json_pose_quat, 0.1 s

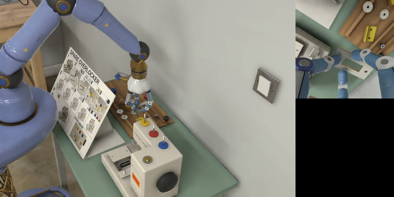R 455 -242 169, 1 0 -100, 99 -13 1, 28, tips 0 -17 143, 23 8 146, -24 9 146. Base. Camera -289 -1026 1037, 57 56 -61, 72 -69 4
{"arm": {"position": [0.455, -0.242, 0.169], "rotation": [0.004, 0.752, 0.660, 0.005], "gripper": 0.028, "thumb": [0.000, -0.017, 0.143], "index": [0.023, 0.008, 0.146], "middle": [-0.024, 0.009, 0.146]}, "base": [0.000, 0.000, 0.000]}

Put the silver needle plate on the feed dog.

{"arm": {"position": [0.418, -0.265, 0.197], "rotation": [0.001, 0.747, 0.665, 0.000], "gripper": 0.014, "thumb": [0.000, -0.016, 0.144], "index": [0.011, 0.006, 0.143], "middle": [-0.012, 0.007, 0.143]}}
